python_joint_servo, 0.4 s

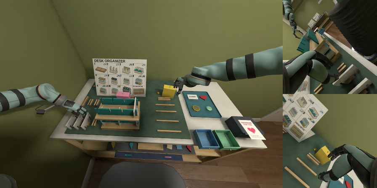R joints 118 63 -126 112 -131 42 -97, 527 -191 1020, 0 9 -100, 100 0 0, 50, tips 13 8 105, 18 70 106, 3 70 106. L joints 60 89 -81 93 -59 68 64, 397 380 922, 0 -1 -100, 1 100 -1, 25, tips 13 -20 104, 18 -58 105, 3 -58 105. Torso joints 291. Base. Camera 117 4 1419, 68 3 -73, 4 -100 0
right.servo_j([2.057, 1.096, -2.204, 1.952, -2.290, 0.741, -1.695])
right.gripper.move(0.050)
right.move_thumb(0.013, 0.008, 0.105)
right.move_index(0.018, 0.070, 0.106)
right.move_middle(0.003, 0.070, 0.106)
left.servo_j([1.043, 1.558, -1.417, 1.625, -1.031, 1.184, 1.115])
left.gripper.move(0.025)
left.move_thumb(0.013, -0.020, 0.104)
left.move_index(0.018, -0.058, 0.105)
left.move_middle(0.003, -0.058, 0.105)
torso.move(0.291)
base.move(0.000, 0.000, 0.000)

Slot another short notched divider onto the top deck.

right.servo_j([2.058, 1.096, -2.204, 1.953, -2.290, 0.741, -1.695])
right.move_index(0.017, 0.070, 0.106)
right.move_middle(0.003, 0.071, 0.106)
left.servo_j([0.994, 1.509, -1.424, 1.588, -1.021, 1.128, 1.094])
left.move_thumb(0.014, -0.020, 0.104)
left.move_middle(0.003, -0.058, 0.106)
